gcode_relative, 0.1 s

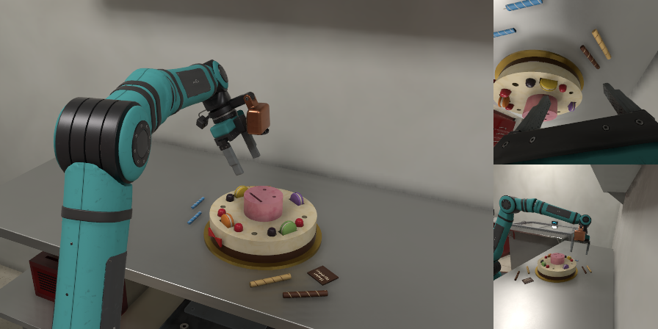R 828 44 926, 1 -47 -88, 100 1 1, 99. Camera -293 -430 1489, 83 35 -43, 39 -92 1

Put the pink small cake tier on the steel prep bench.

G91 G1 X-9.0 Y-6.6 Z4.4 A2.3 B-0.3 C-3.2 S99.3
